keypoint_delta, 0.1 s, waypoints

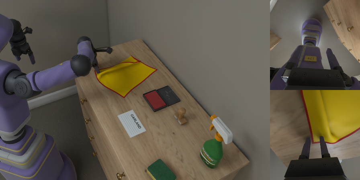R -182 878 945, 23 97 7, 29 0 -96, 26. L -498 768 884, 0 100 0, 95 0 -30, 68. Camera 1756, 1 74 67, 100 -1 0

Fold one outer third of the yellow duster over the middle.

R499503499499501501501500502 L500500500501500501501500501
